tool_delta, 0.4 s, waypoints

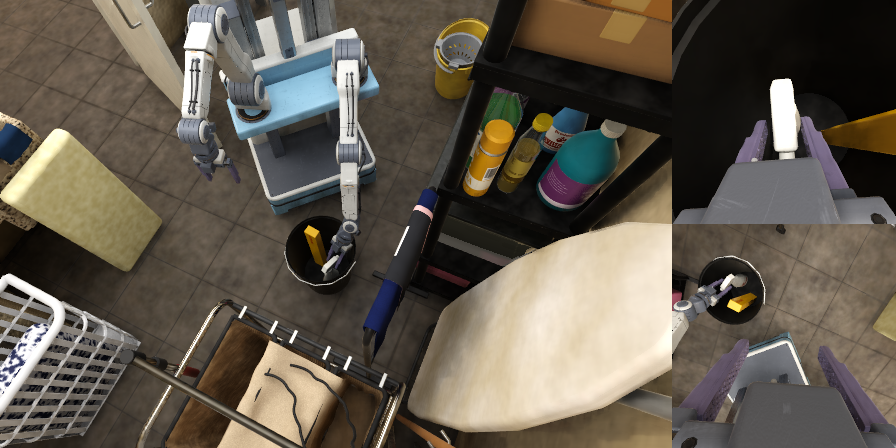R -436 1141 673, 0 100 0, -99 0 13, 80. L -146 1758 603, -36 86 -37, -71 0 70, 38. Camera 2014, -7 91 40, 100 8 0

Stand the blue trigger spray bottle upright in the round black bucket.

R500500500 L509502481500500500501
